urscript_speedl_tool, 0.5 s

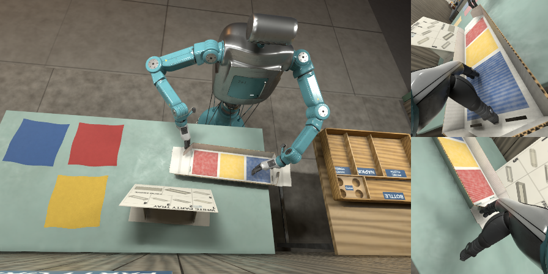R 27 1218 561, -7 98 21, 32 22 -92, 96, tips 16 -12 123, 21 106 124, 4 106 126. L 504 1258 392, 7 100 -6, 97 -5 23, 96, tips 15 12 123, 21 -106 124, 2 -113 124. Base. Camera 2076, 11 90 42, 99 -13 0

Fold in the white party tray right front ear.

speedl(in_tool([0.021, 0.053, -0.025, 0.09, -0.05, -0.22]), a=5) # right
rq_move(0) # right
set_thumb([0.000, 0.000, 0.000]) # right
set_index([0.000, 0.000, 0.000]) # right
set_middle([0.000, 0.000, 0.000]) # right
speedl(in_tool([0.000, 0.000, 0.000, 0.00, 0.00, 0.00]), a=5) # left
rq_move(0) # left
set_thumb([0.000, 0.000, 0.000]) # left
set_index([0.000, 0.000, 0.000]) # left
set_middle([0.004, 0.014, 0.001]) # left
set_base([0.000, 0.000, 0.000])
